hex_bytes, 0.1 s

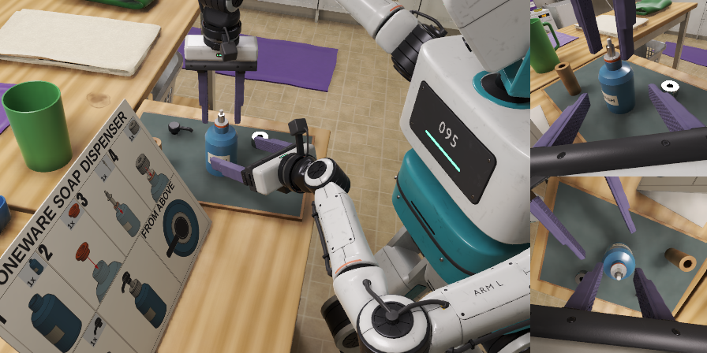R -50 662 871, 0 100 0, -100 0 -6, 52. L -13 723 828, -58 41 71, 78 1 63, 100. Base. Camera 810, 4 69 73, 100 -6 0

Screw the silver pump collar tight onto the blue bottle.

8008008008008008008E980080080080080080038D800800800
